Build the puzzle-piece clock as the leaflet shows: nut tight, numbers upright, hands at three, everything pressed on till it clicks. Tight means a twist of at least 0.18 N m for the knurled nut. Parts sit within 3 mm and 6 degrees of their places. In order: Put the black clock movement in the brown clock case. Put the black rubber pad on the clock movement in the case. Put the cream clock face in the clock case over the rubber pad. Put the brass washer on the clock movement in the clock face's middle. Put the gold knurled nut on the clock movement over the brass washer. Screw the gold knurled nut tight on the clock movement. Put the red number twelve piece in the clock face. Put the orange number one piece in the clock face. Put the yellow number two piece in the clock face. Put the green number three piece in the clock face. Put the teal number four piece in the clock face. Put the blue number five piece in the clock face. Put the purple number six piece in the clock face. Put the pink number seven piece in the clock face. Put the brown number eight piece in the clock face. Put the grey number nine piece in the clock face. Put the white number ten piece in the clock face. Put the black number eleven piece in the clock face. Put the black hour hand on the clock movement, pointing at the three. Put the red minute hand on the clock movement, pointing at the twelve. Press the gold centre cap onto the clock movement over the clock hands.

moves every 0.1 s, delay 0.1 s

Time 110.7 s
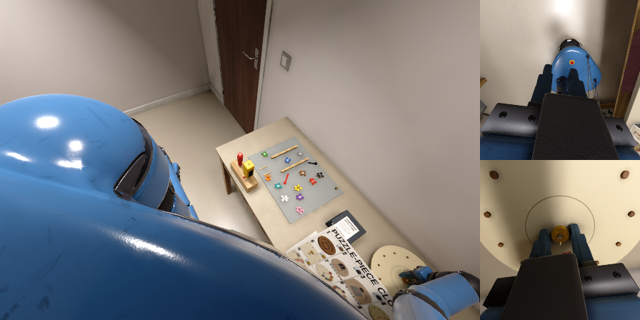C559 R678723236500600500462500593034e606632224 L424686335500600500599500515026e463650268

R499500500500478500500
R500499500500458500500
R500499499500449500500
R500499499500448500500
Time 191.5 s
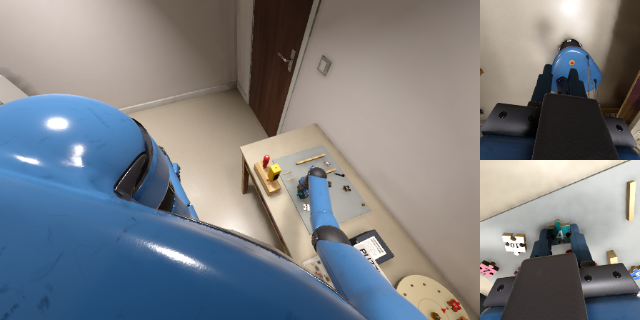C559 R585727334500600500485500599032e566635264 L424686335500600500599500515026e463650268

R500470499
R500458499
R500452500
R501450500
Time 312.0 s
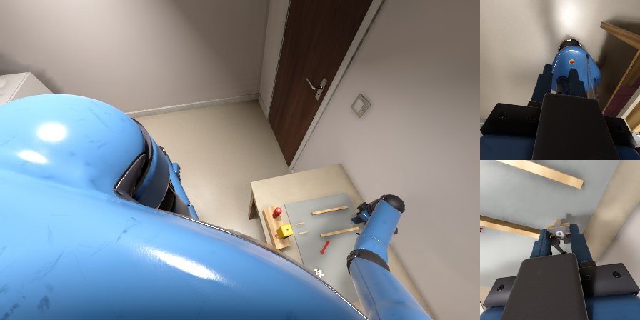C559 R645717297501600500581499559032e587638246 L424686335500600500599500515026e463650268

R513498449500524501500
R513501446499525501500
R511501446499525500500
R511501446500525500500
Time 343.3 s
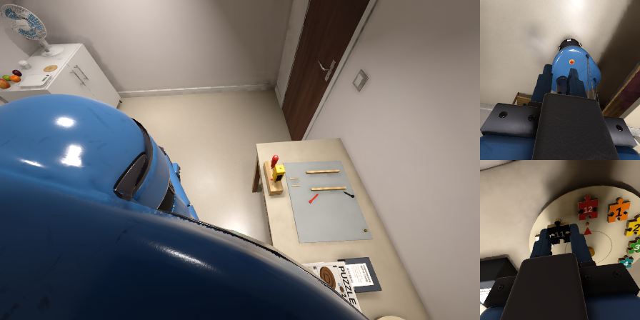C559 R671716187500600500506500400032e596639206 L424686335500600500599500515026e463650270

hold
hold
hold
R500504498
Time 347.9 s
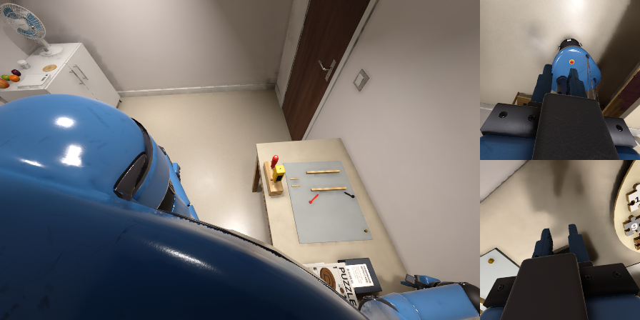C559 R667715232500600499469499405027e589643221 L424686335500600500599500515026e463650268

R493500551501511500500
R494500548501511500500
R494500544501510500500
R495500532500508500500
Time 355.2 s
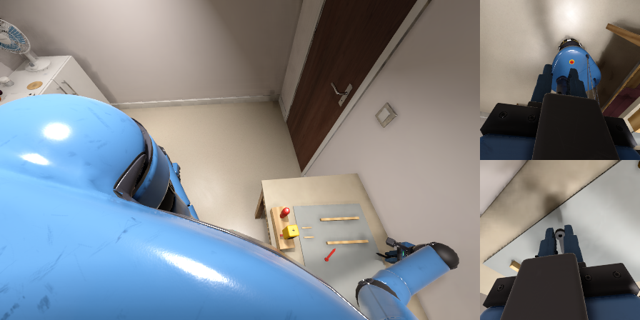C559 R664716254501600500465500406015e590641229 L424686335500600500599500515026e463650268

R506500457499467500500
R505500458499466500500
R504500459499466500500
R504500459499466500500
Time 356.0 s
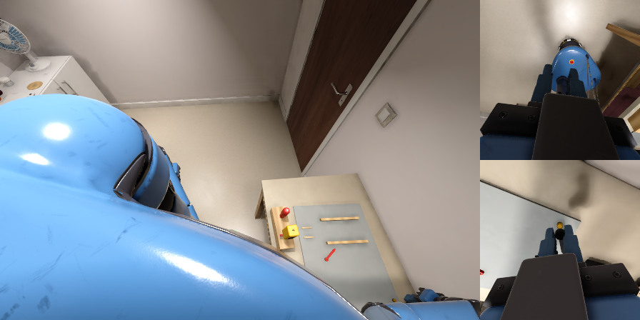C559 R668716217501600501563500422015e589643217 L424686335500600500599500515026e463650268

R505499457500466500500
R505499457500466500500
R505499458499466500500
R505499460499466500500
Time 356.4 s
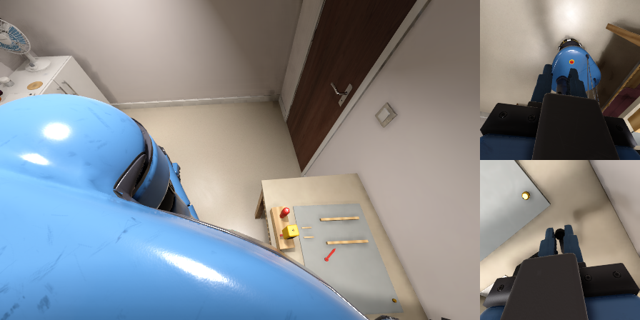C559 R670716198500600501593500464015e593641210 L424686335500600500599500515026e463650268

R506499462499467499500
R505500464500470500500
R503500473500477500500
R502499483499486500500
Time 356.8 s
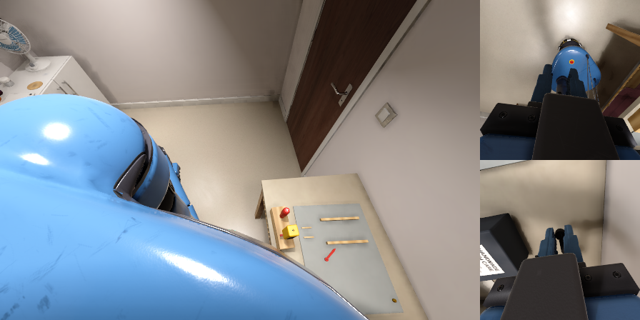C559 R673716181500600501599500511015e598637203 L424686335500600500599500515026e463650268

R500500492499493500500
hold
hold
hold
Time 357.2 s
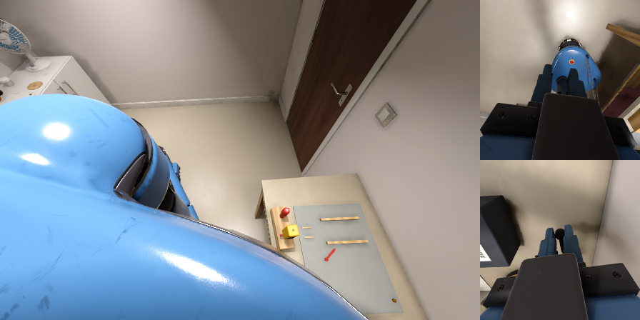C559 R673716178500600500598500520015e599636201 L424686335500600500599500515026e463650268

hold
B498499499
B491496496
B481492492
R500500497 B472488487
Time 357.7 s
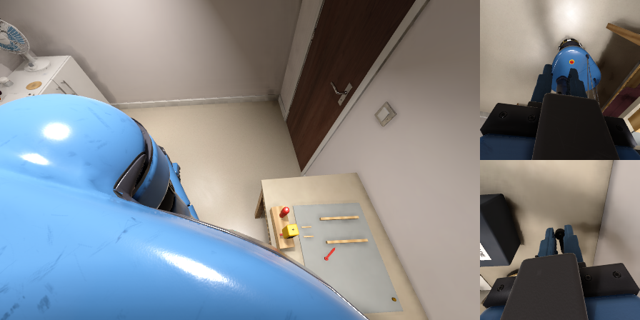C559 R673715178500600500598500520015e599636200 L424686334500600500599500515026e462650267

B465484484
B459482481
B455481480
B454480479
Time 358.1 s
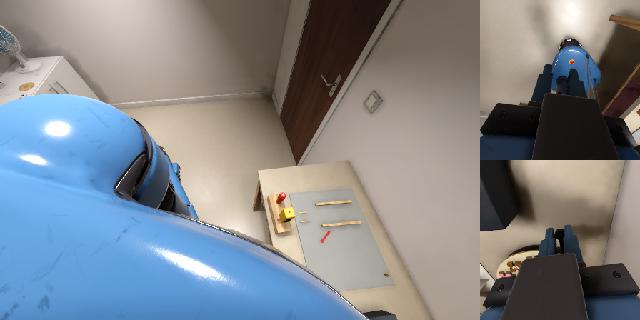C559 R673716178500600500598500520015e599636201 L424686334500600500599500515026e462650268

B455480479
B459483481
B464485483
B471487486
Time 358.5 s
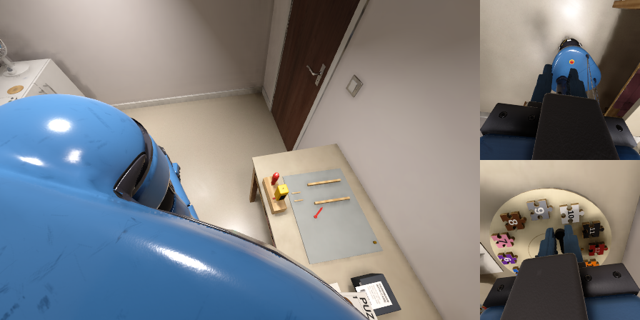C559 R673716179500600500598500520015e599636202 L424686335500600500599500515026e462650269

B479490490
B488495495
hold
hold
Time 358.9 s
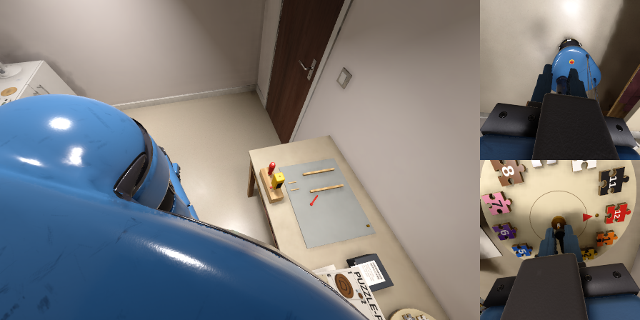C559 R673716179500600501598500520015e599636203 L424686335500600501599500515026e463650270

hold
hold
hold
hold
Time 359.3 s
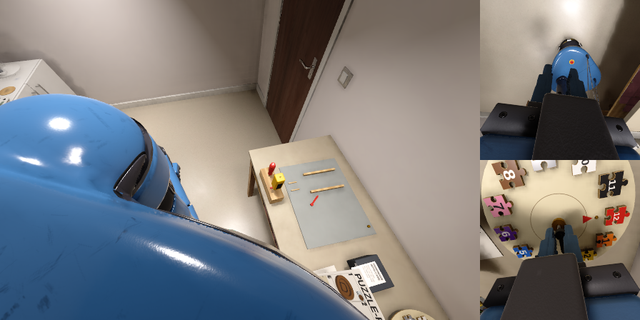C559 R673715178500600500598500520015e599636200 L424686334500600500599500515026e463650267

R499501497
R498501498
R498500500
hold
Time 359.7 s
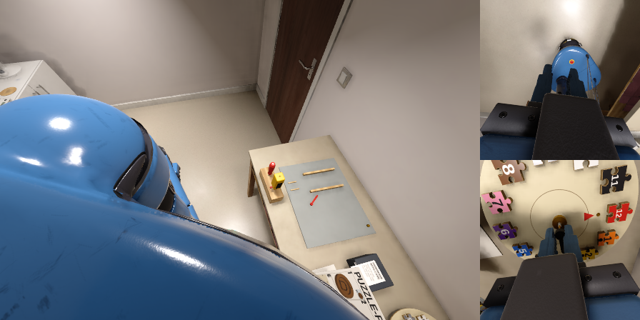C559 R672716178500600500598500520015e599636202 L424686335500600500599500515026e463650269

hold
hold
hold
hold
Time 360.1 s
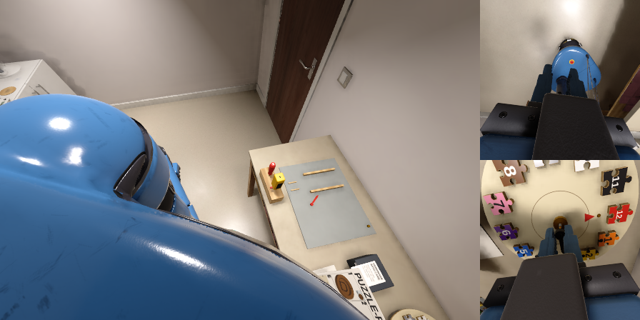C559 R672716178500600500598500520015e599636201 L424686335500600500599500515026e463650268

R500505500500500500490
R500511501
R500514501
R500513500
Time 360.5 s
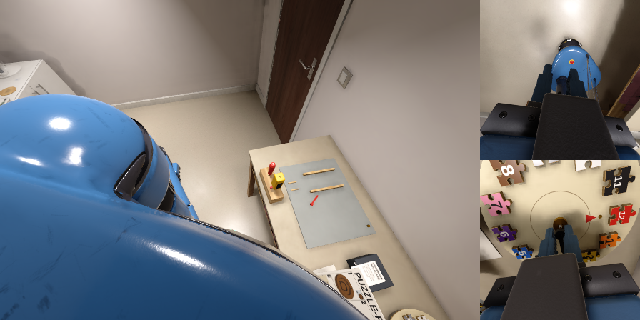C559 R672718178500600500598500520015e600636201 L424686335500600500599500515026e463650268

R500511500
R499510501
R500507501
R500507501
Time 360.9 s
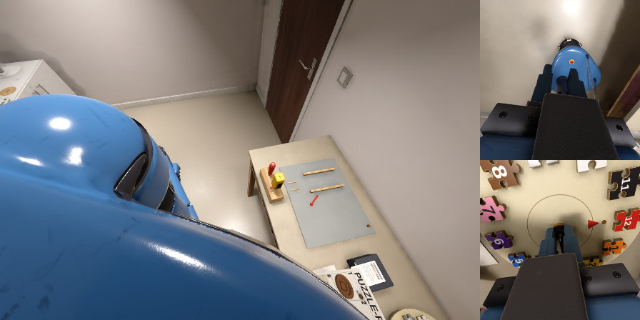C559 R673723178500600500598500520015e602634200 L424686335500600500599500515026e463650268

hold
hold
hold
R499508501
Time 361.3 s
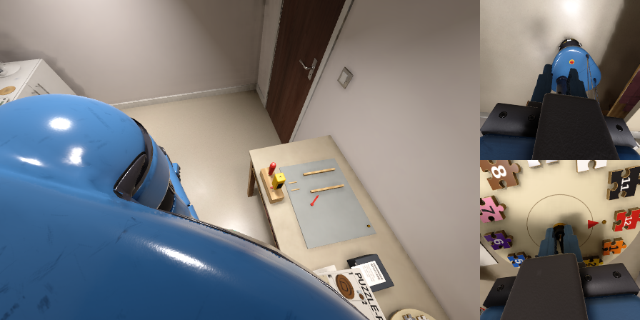C559 R674723177500600500598500520015e604634200 L425686334500600500599500515026e464650268

R499509501
hold
hold
hold
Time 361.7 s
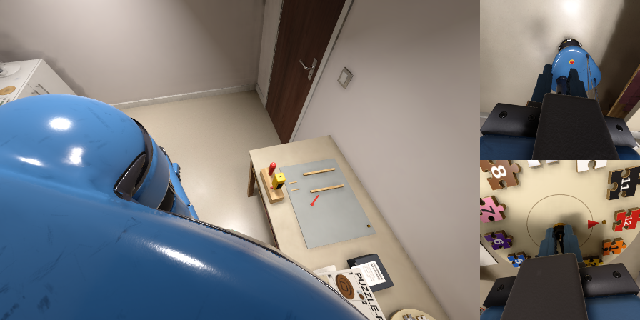C559 R674723177501600500598500520015e604634200 L425686334500600500599500515026e464650268

R499507501
R499505501500500500514
R499504501500500500512
hold
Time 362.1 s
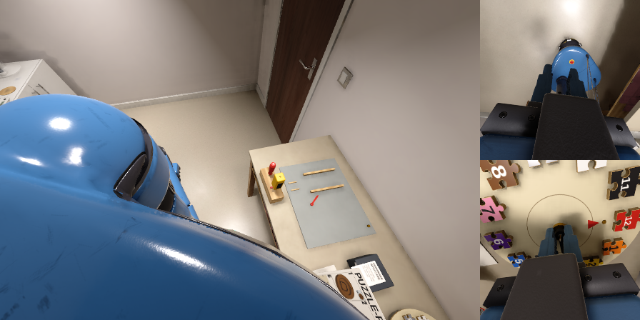C559 R673723178501600500598500520015e602634200 L424686335500600500599500515026e463650268

hold
hold
hold
R500499500
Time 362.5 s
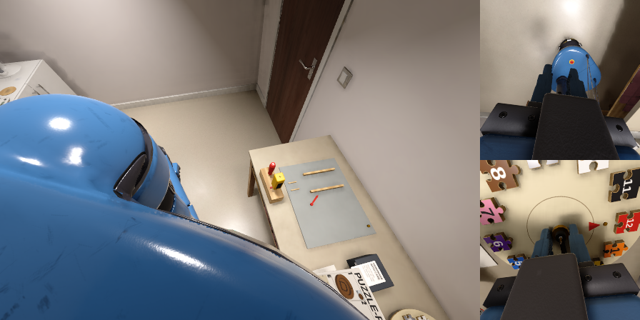C559 R672724178500600500598500520029e602634200 L424686335500600500599500515026e463650268

R500492499
R500485499
R499473499
R499462500
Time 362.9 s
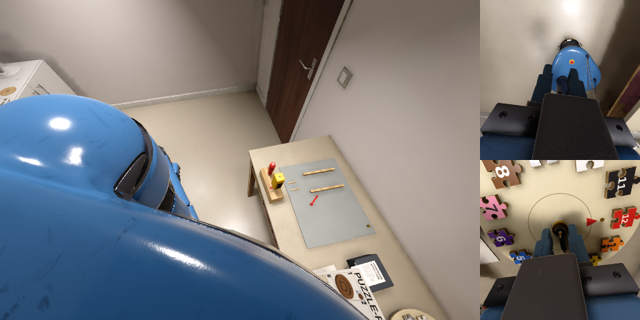C559 R672719178500600500598500520027e600635201 L424686335500600500599500515026e463650268

R498458503
R496461509500501501500
R491472521501504501500
R485485533501506501500
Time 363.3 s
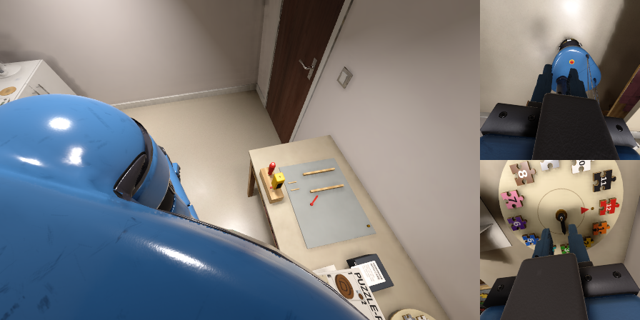C559 R671702181501600500598499518027e595639203 L424686335500600500599500515026e463650268

R479494541500508500500
R476499546500509500500
R475500548500509501500
R476500548500509501500
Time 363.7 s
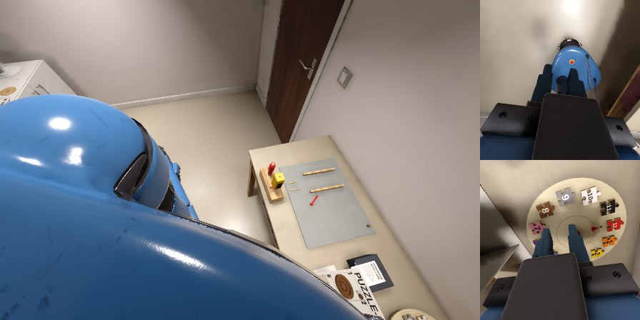C559 R662699199501600500600499506027e584645210 L424686335500600500599500515026e463650268

R476501547501509500500
R475501547501509500500
R475501547501509500500
R476500548501509500500
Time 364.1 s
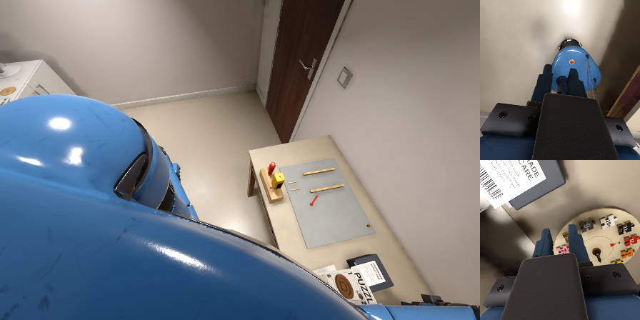C559 R651699220501600500600499492027e572648216 L424686335500600500599500515026e463650268

R475499549500509501500
R475499549500509501500
R475500548501509500500
R475501547501509500500
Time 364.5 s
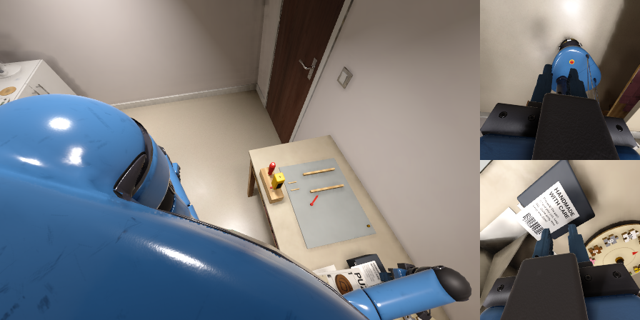C559 R640699242501600499598499478027e565649219 L424686335500600500599500515026e463650268

R474501547501509501500
R475500548501509501500
R476500548501509500500
R476500548501509500500
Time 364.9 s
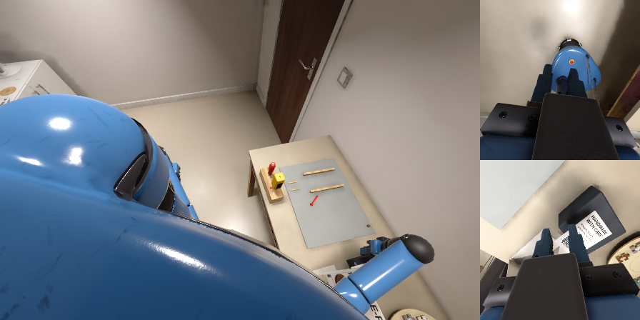C559 R629699263500600499594500465027e561650221 L424686335500600500599500515026e463650268

R475500548501509500500
R475500548501509500500
R475500547500509501500
R476500548500509501500
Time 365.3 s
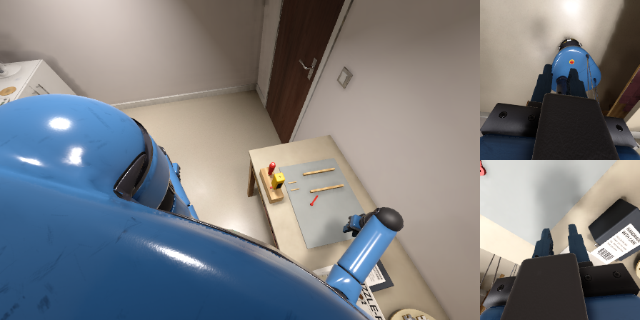C559 R618699284501600500588499452027e562649225 L424686335500600500599500515026e463650268

R477500549501509500500
R478499549501509500500
R477499548501509501500
R476500546501508501500
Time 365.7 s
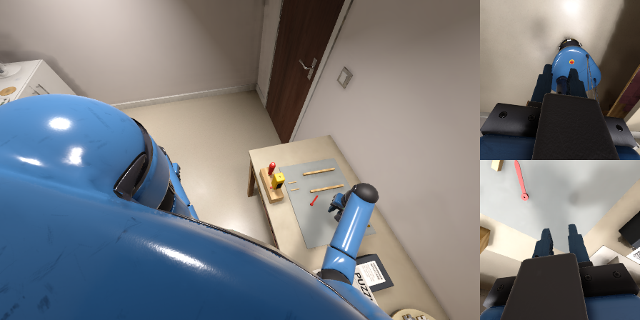C559 R607699305501600499580499440027e565647235 L424686335500600500599500515026e463650268

R480503538501507500500
R485508529501505500500
R491521516500503500500
R497533505
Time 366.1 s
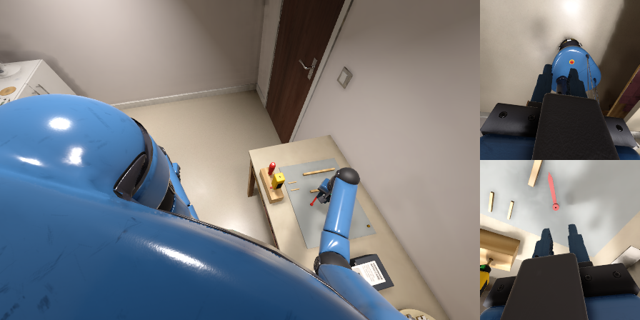C559 R600702320500600500574499433027e567644246 L424686334500600500599500515026e463650268

R500540500
R501541500
R501532500501500500500
R501519499
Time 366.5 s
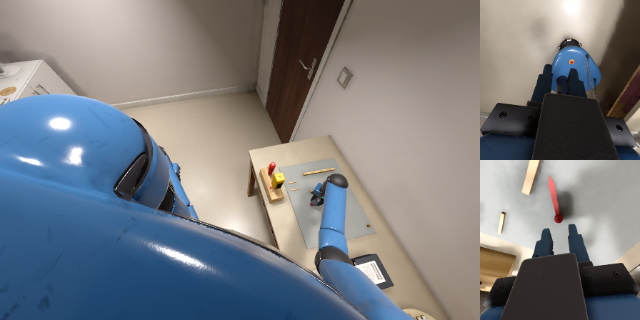C559 R599720321500600499574499432027e567642250 L424686335500600500599500515026e463650268

R501508499
hold
R500500500
hold
